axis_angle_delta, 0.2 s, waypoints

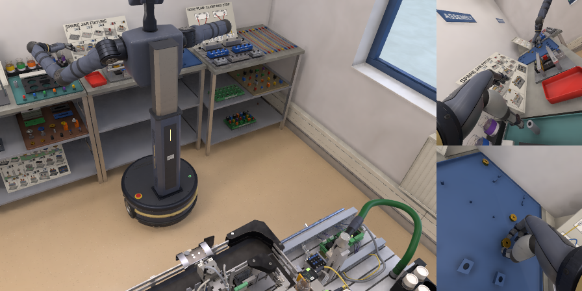R 503 -402 22, 0 0 -100, 100 -5 0, 12, tips 15 27 125, 15 65 126, 6 44 74, -10 40 66, -21 39 60. L 581 328 143, 15 -48 -86, -25 83 -50, 96, tips 15 12 123, 21 -106 124, 4 -106 125, -13 -107 122, -28 -104 102. Base. Camera -1597 701 1247, 61 -45 -65, -53 -84 8

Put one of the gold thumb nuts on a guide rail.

right position: 0.0 0.0 0.0; gripper: 0.0; thumb: 0.1 1.0 -0.3; index: 0.1 -0.9 -0.3; middle: 0.0 0.0 -0.3; ring: 0.0 0.0 -0.3; little: 0.0 0.0 -0.3
left position: 0.0 0.0 0.0
base: 0.0 0.0 0.0
